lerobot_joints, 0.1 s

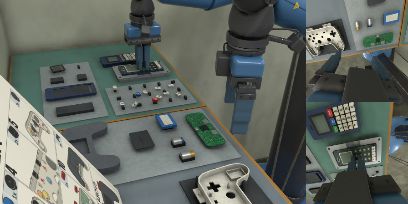R joints 14 -5 108 0 -102 98, 390 -292 30, 0 0 -100, -93 38 0, 9. L joints -14 13 100 0 -113 -31, 494 116 110, 0 0 -100, -71 -71 0, 94. Torso joints 777. Camera 959 420 448, -56 -65 -51, -76 65 1
{"right_j1.pos": 14.0, "right_j2.pos": -5.4, "right_j3.pos": 107.5, "right_j4.pos": 0.1, "right_j5.pos": -102.3, "right_j6.pos": 98.3, "right_grip.pos": 10, "left_j1.pos": -13.5, "left_j2.pos": 13.4, "left_j3.pos": 99.6, "left_j4.pos": 0.0, "left_j5.pos": -113.2, "left_j6.pos": -31.4, "left_grip.pos": 100, "t1.pos": 776.8}

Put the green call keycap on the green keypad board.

{"right_j1.pos": 13.9, "right_j2.pos": -5.5, "right_j3.pos": 107.5, "right_j4.pos": 0.1, "right_j5.pos": -102.2, "right_j6.pos": 98.4, "right_grip.pos": 15, "left_j1.pos": -13.5, "left_j2.pos": 13.4, "left_j3.pos": 99.6, "left_j4.pos": 0.0, "left_j5.pos": -113.2, "left_j6.pos": -31.4, "left_grip.pos": 100, "t1.pos": 776.8}
